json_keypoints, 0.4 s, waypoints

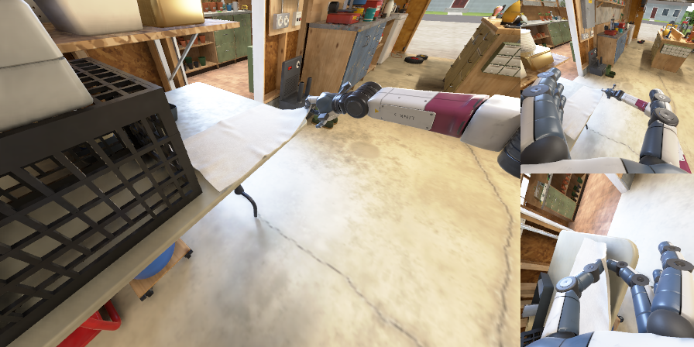R 974 -283 818, 84 27 -47, -15 -72 -67, 0, tips 0 -11 145, 23 79 145, 0 4 147, -23 80 144. L 478 -59 1360, 89 -41 -21, -42 -91 0, 126, tips 0 76 145, 23 -74 147, 0 -74 147, -23 -74 147. Head -7 46. Camera 346 -10 1127, 69 -9 -72, -12 -99 0
{"right": {"points": [873.4, -314.5, 874.5, 975.7, -275.4, 824.5, 972.7, -289.9, 811.0], "thumb": [0.0, -10.7, 145.4], "index": [23.0, 79.3, 144.7], "middle": [0.0, 3.5, 146.9], "ring": [-23.0, 80.1, 144.3]}, "left": {"points": [371.3, -9.4, 1384.4, 446.7, -125.3, 1359.5, 508.6, 7.1, 1359.6], "thumb": [0.0, 75.7, 144.9], "index": [23.0, -74.0, 146.6], "middle": [0.0, -74.0, 146.6], "ring": [-23.0, -74.0, 146.6]}, "head": [-0.122, 0.798]}

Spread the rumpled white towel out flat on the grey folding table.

{"right": {"points": [848.9, -279.6, 951.2, 948.0, -235.9, 898.6, 947.6, -252.7, 887.8], "thumb": [0.0, 17.7, 128.3], "index": [23.0, 78.2, 145.2], "middle": [0.0, -35.7, 117.3], "ring": [-23.0, 77.4, 145.1]}, "left": {"points": [371.1, -9.1, 1384.6, 446.3, -125.1, 1359.7, 508.4, 7.2, 1359.6], "thumb": [0.0, 75.8, 144.9], "index": [23.0, -74.1, 146.5], "middle": [0.0, -74.1, 146.5], "ring": [-23.0, -74.1, 146.5]}, "head": [-0.121, 0.798]}
